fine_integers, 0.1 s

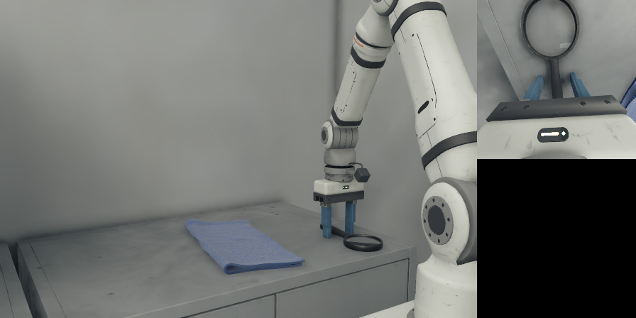R 491 -144 13, -1 0 -100, 5 100 0, 54. Camera -329 601 337, 86 -50 -14, -50 -86 -1
49111,-14442,1322,-852,-31299,-16,5435

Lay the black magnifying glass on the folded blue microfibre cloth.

49021,-14467,1287,-854,-31380,-51,4635
